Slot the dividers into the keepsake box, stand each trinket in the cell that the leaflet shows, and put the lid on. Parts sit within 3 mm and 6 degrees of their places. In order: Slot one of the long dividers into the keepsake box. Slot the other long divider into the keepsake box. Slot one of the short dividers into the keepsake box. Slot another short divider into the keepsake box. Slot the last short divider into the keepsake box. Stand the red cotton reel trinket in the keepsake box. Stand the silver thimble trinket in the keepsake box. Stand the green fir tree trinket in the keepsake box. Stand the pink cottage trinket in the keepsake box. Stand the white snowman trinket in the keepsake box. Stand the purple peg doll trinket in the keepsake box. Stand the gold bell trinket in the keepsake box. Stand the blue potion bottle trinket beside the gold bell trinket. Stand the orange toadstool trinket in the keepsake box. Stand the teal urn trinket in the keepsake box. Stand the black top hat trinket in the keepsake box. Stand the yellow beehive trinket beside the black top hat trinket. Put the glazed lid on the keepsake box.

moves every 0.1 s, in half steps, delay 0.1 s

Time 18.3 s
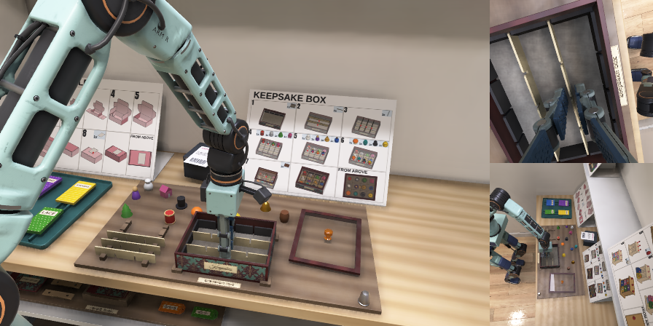C529 R492643415500600500482500402014e461508366

R482430506
R451444511
R421470517
R404488521
R400496523
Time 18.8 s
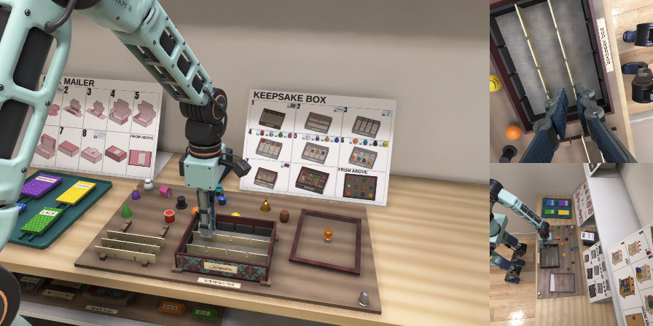C529 R480630418501600500482500402014e452500361

R400502523
R400502523
R400502523
R400504523
R407510521
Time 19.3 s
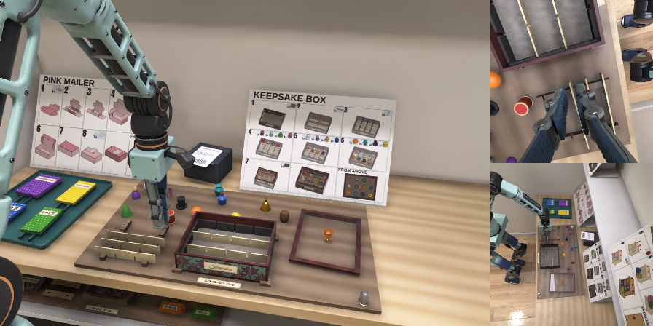C529 R453630425501600500482500402014e440499363

R421518517e480508517
R451528511
R483534504
R497524500
hold
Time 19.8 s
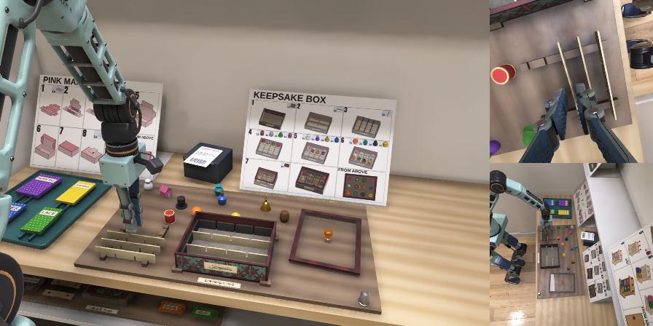C529 R439636428501600500482500402014e435501368

hold
hold
R500510500
R500520500
R500530500
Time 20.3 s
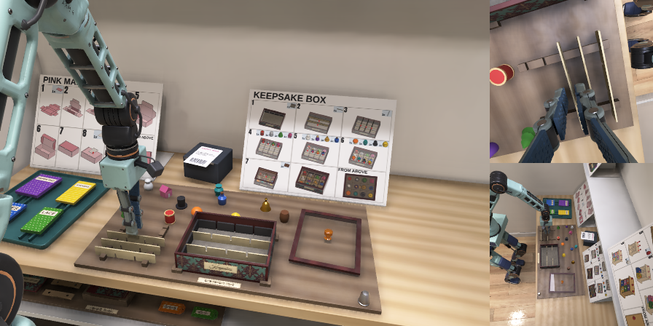C529 R439638428500600500482500402014e436502369

R500534500
R500530500
R500522500
R500512500
hold
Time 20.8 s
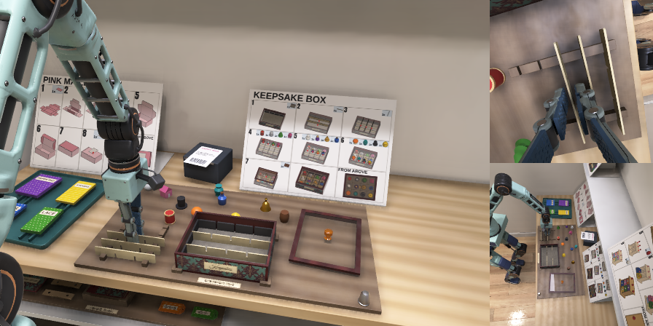C529 R438645428500600500482500402014e436505374

hold
R500498500500500500486
hold
hold
hold
hold
